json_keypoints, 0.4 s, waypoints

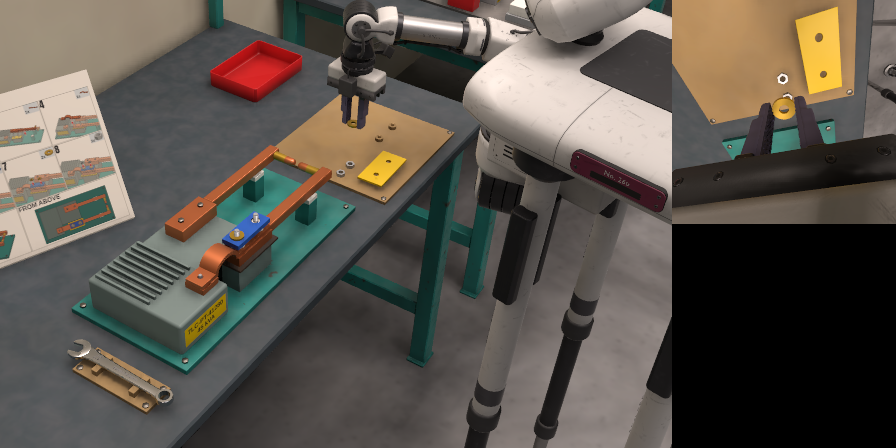R 675 -97 979, -1 1 -100, -98 -18 1, 25. Base. Camera -378 1173 2044, 50 -59 -63, -73 -68 5
{"arm": {"points": [676.0, -97.9, 1098.7, 697.2, -93.1, 978.6, 653.2, -101.0, 978.8]}, "base": [0.0, 0.0, 0.000]}

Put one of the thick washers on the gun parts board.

{"arm": {"points": [681.6, -126.2, 1014.3, 691.5, -123.6, 894.3, 671.7, -127.1, 894.2]}, "base": [0.4, 0.0, 0.001]}
